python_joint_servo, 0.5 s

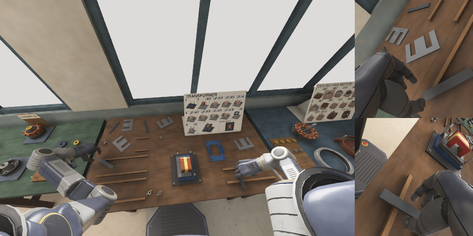R joints -70 -47 78 81 83 -89 -113, 256 -378 831, 0 0 -100, 1 100 0, 18, tips 15 24 125, 15 70 125, 6 43 74, -10 40 66, -22 39 59. L joints 33 26 23 72 27 -93 -83, 439 437 870, 0 0 -100, -85 52 0, 18, tips 15 -24 124, 15 -70 126, 6 -43 74, -10 -40 66, -21 -40 59. Torso joints 680. Base. Camera 110 -9 1541, 65 -7 -76, -10 -99 0
right.servo_j([-1.222, -0.821, 1.363, 1.409, 1.448, -1.548, -1.980])
right.gripper.move(0.018)
right.move_thumb(0.015, 0.024, 0.125)
right.move_index(0.015, 0.070, 0.125)
right.move_middle(0.006, 0.043, 0.074)
right.move_ring(-0.010, 0.040, 0.066)
right.move_little(-0.022, 0.039, 0.059)
left.servo_j([0.572, 0.451, 0.406, 1.261, 0.475, -1.616, -1.454])
left.gripper.move(0.018)
left.move_thumb(0.015, -0.024, 0.124)
left.move_index(0.015, -0.070, 0.126)
left.move_middle(0.006, -0.043, 0.074)
left.move_ring(-0.010, -0.040, 0.066)
left.move_little(-0.021, -0.040, 0.059)
torso.move(0.680)
base.move(0.000, 0.000, 0.000)

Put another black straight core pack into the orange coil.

right.servo_j([-1.060, -0.840, 1.285, 1.502, 1.431, -1.569, -2.007])
right.gripper.move(0.017)
right.move_thumb(0.015, 0.023, 0.125)
left.move_thumb(0.014, -0.024, 0.125)
left.move_ring(-0.010, -0.040, 0.065)
